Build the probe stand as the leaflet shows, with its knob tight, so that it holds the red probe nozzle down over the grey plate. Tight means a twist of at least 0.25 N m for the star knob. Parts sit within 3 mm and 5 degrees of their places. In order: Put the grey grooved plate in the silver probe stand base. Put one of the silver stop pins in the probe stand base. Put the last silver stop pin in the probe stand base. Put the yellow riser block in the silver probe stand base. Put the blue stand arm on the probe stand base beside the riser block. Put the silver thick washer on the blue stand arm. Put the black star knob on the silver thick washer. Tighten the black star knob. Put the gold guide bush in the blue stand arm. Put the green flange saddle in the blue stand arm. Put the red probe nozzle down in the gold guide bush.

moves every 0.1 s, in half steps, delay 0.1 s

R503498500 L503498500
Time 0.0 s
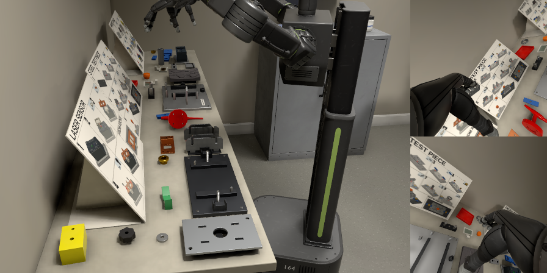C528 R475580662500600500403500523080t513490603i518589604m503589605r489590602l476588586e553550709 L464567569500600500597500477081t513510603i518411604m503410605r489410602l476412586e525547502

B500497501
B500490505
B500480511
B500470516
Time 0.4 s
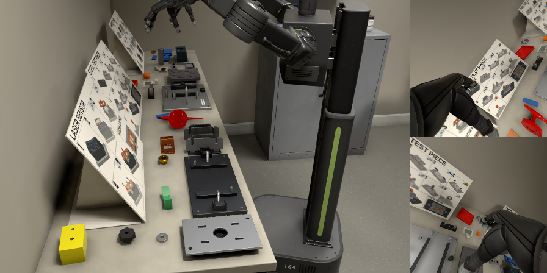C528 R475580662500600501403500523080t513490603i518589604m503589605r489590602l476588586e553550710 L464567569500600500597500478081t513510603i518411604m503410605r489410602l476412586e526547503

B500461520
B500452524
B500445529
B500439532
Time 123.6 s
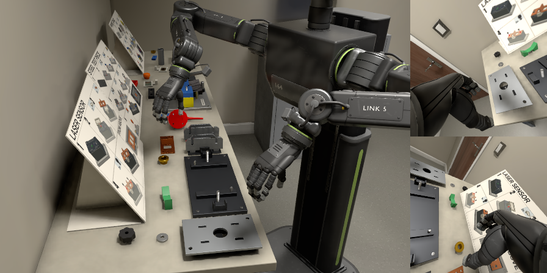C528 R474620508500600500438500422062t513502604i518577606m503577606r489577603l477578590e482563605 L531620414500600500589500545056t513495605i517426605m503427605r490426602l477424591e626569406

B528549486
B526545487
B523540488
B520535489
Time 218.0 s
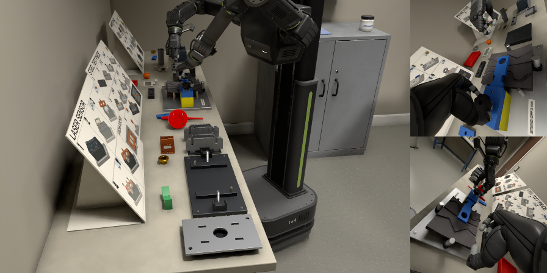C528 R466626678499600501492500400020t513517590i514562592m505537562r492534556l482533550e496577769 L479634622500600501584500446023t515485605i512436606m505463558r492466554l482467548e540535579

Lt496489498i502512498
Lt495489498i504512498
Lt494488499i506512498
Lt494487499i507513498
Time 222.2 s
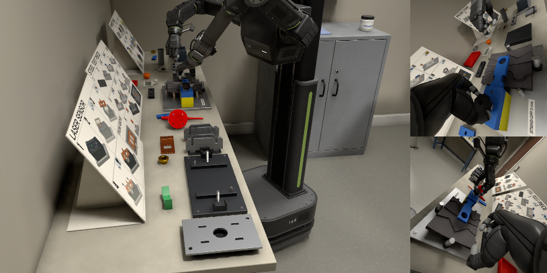C528 R466626678499600501492501400020t513517590i514562592m505537562r492534556l482533550e496577769 L479634622500600501584500446021t514484605i512437605m505463558r492466554l482467548e540535579

Lt493487499i506513498
Lt493485499i506514498
Lt495484499i505514498
Lt497484499i503514498
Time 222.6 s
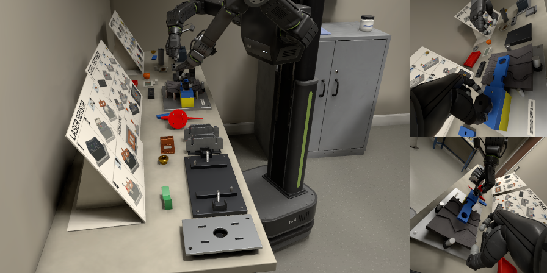C528 R466626678499600501492500400020t513517590i514562592m505537562r492534556l482533550e496577769 L479634622500600501584500446020t506483605i520439606m505463558r492466554l482467548e540535579

Lt500485499i500513497
Lt496498500i504501500
Lt495501499i503497500
Lt497502499i503496500
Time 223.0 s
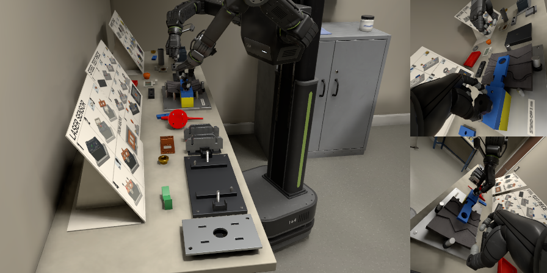C528 R466626678499600501492501400020t513517590i514562592m505537562r492534556l482533550e496577769 L480633622500600501584500446012t496479605i529444606m505463558r492466554l482467548e540535579

Lt503506500i497493500
L503500500t512509501i489492500
Lt518509501i482492500
Lt517504500i484497500
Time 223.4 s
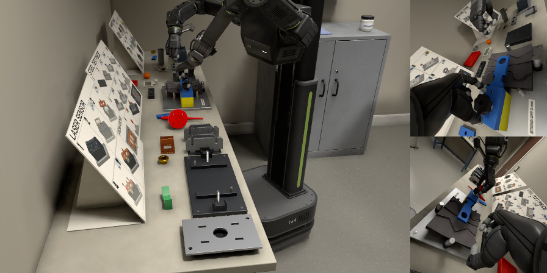C528 R466626678499600501492501400020t513517590i514562592m505537562r492534556l482533550e496577769 L479634622500600501584500446021t498484605i528437606m505463558r492466554l482467548e540535579

Lt511498499i490503499
Lt505491499i497510499
Lt501487498i500513498
Lt498488498i502512498
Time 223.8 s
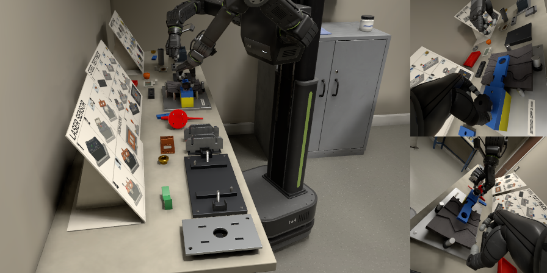C528 R466626678499600501492500400020t513517590i514562592m505537562r492534556l482533550e496577769 L479634622500600501584500446024t514486605i512436605m505463558r492466554l482467548e540536579

Lt497489498
Lt496489498i504512498
Lt494488498i505512498
Lt493487499i506513498
Lt493486499i506514498
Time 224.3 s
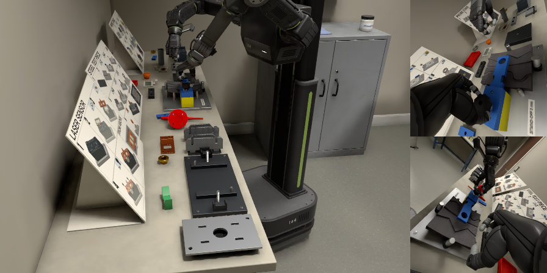C528 R466626678499600501492500400020t513517590i514562592m505537562r492534556l482533550e496577769 L479634622500600501584500446022t512484605i515437606m505463558r492466554l482467548e540536579

Lt494484499i505514498
Lt496483499i504515498
Lt498484499i501514497
Lt495496499i504503499
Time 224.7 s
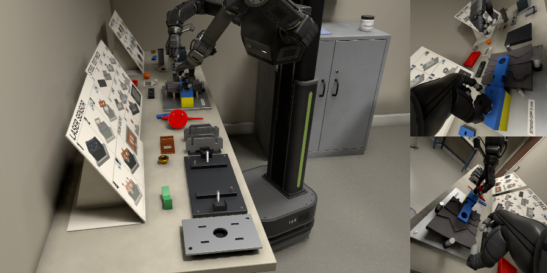C528 R466626678499600501492500400020t513517590i514562592m505537562r492534556l482533550e496577769 L479634622500600501584500446016t500481605i526442606m505463558r492466554l482467548e540536579

Lt495500499i503499500
Lt496502499i503497500
Lt500504500i500495500
Lt509507501i493492500
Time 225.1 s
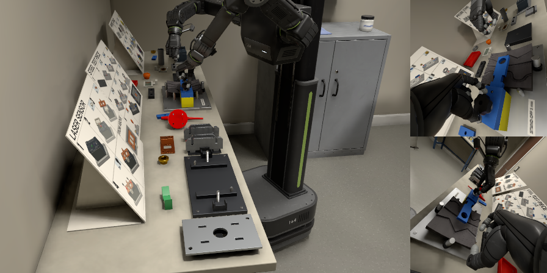C528 R466626678499600501492501400020t513517590i514562592m505537562r492534556l482533550e496577769 L479634622500600501584500446014t494480604i531443606m505463558r492466554l482467548e540536579

Lt517509501i485492500
Lt519507500i482494500
Lt513501499i487500499
Lt506494499i494507499
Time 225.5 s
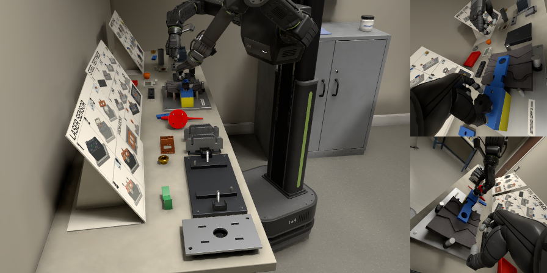C528 R466626678499600501492501400020t513517590i514562592m505537562r492534556l482533550e496577769 L479634622500600501584500446027t508488605i518434606m505463558r492466554l482467548e540536579

Lt502488499i499513499
Lt501487499i501513499
Lt497489498i502511498
Lt496489498i503511498
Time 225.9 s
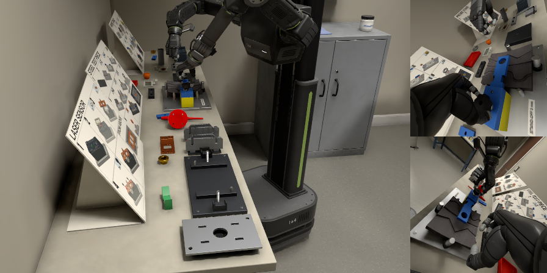C528 R466626678499600501492500400020t513517590i514562592m505537562r492534556l482533550e496577769 L479634622500600501584500446022t514485605i512437606m505463558r492466554l482467548e540536579

Lt495488498i505511498
Lt494487498i506512498
Lt494486498i507513497
Lt494485499i506514498
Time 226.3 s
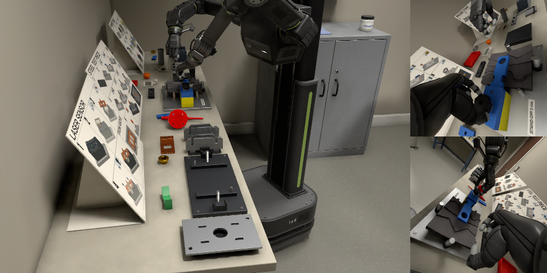C528 R466626678499600501492501400020t513517590i514562592m505537562r492534556l482533550e496577769 L479634622500600501584500446021t508484605i518438606m505463558r492466554l482467548e540536579

Lt495484499i504514497
Lt498484500i502514498
Lt500484499
Lt496498499i504500500
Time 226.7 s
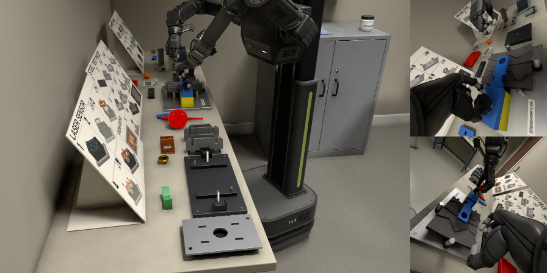C528 R466626678499600501492500400020t513517590i514562592m505537562r492534556l482533550e496577769 L480634622500600501584500446014t498480605i528444605m505463558r492466554l482467548e540536579

Lt496501499i504496500
Lt498503500i502495500
Lt504506500i495493500
Lt513508501i487492500
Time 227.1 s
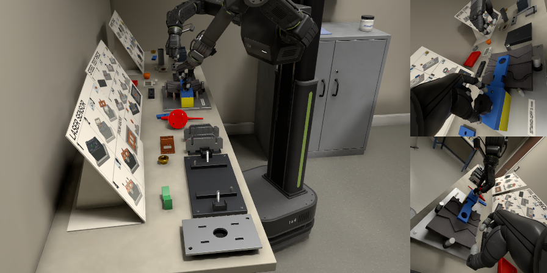C528 R466626678499600501492501400020t513517590i514562592m505537562r492534556l482533550e496577769 L479634622500600501584500446017t494481604i532441606m505463558r492466554l482467548e540536579

L504500498t519508500i482493500
Lt516504500i485497500
Lt510497499i492504499
Lt504490499i498511499
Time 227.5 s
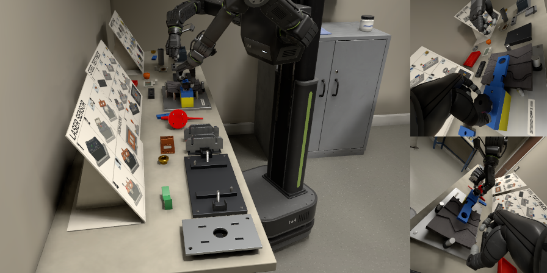C528 R466626678499600501492500400020t513517590i514562592m505537562r492534556l482533550e496577769 L479634622500600501584500446027t513488605i513433606m505463558r492466554l482467548e540536579

Lt501486498i501514498
Lt497489498
Li502511498
Lt495489498i504511498
Lt494488499i506512498
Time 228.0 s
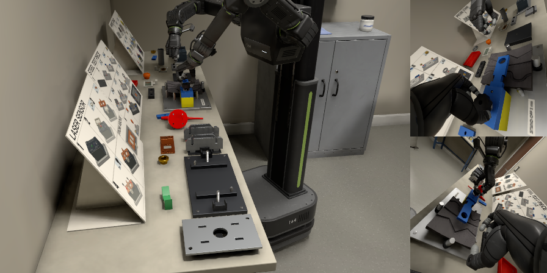C528 R466626678499600501492500400020t513517590i514562592m505537562r492534556l482533550e496577769 L479634622500600501584500446021t514484605i512437605m505463558r492466554l482467548e540536579

Lt493487499i506513498
Lt494486499i506513498
Lt495485499i505514498
Lt496484499i503514498
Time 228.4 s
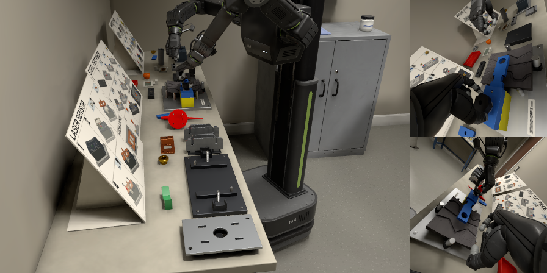C528 R466626678499600501492500400020t513517590i514562592m505537562r492534556l482533550e496577769 L479634622500600501584500446019t505483605i521439606m505463558r492466554l482467548e540536579

Li501514497
Lt495497499i504502499
Lt495501499i504498500
Lt496502499
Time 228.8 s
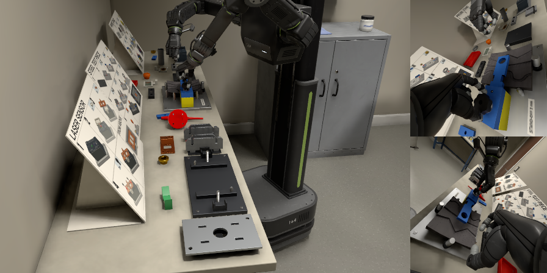C528 R466626678499600501492501400020t513517590i514562592m505537562r492534556l482533550e496577769 L480634622500600501584500446012t497479605i529444605m505463558r492466554l482467548e540536579

Lt501505500i498494500
Lt510508501i490492500
Lt518509501i484492500
Lt519506500i483495500
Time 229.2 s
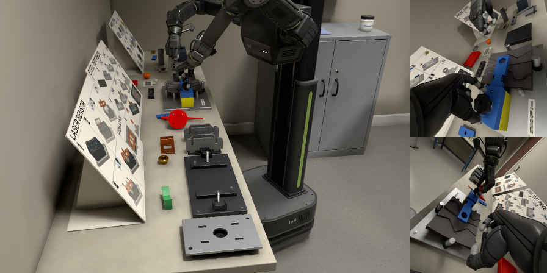C528 R466626678499600501492501400020t513517590i514562592m505537562r492534556l482533550e496577769 L479634622500600501584500446020t496483605i528438606m505463558r492466554l482467548e540536579

Lt513500499i489501499
Lt505492499i495508499
Lt501487498i500513498
Lt498488499i502513499
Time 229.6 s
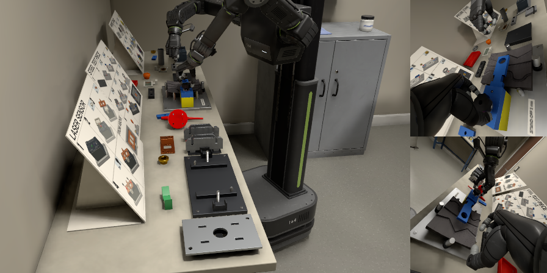C528 R466626678499600501492500400020t513517590i514562592m505537562r492534556l482533550e496577769 L479634622500600501584500446024t515486605i512435605m505463558r492466554l482467548e540536579

Lt497489498
Lt496489498i504512498
Lt495489498i505512498
Lt493488498i506513497
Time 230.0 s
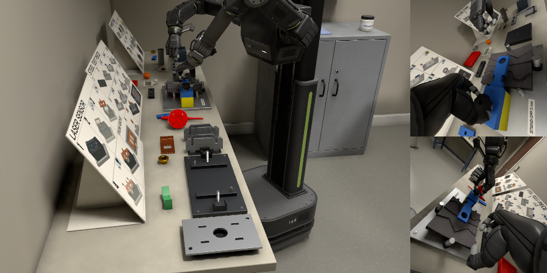C528 R466626678499600501492500400020t513517590i514562592m505537562r492534556l482533550e496577769 L479634622500600501584500446021t513484605i513437606m505463558r492466554l482467548e540536579

Lt493486498i506514497
Lt494485499i505514497
Lt496484499i504514497
Lt497484500i501514498
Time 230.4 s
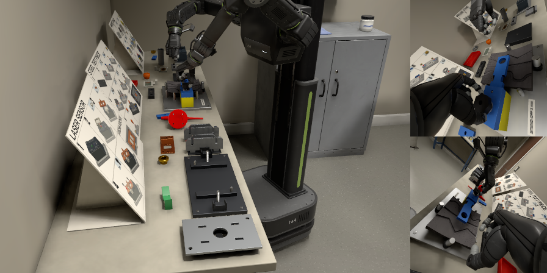C528 R466626678499600501492500400020t513517590i514562592m505537562r492534556l482533550e496577769 L479634622500600501584500446019t504482605i523439605m505463558r492466554l482467548e540536579

Lt494496500i504504500
Lt494499499i504501500
Lt495501499i504498500
Lt498503500i501497500
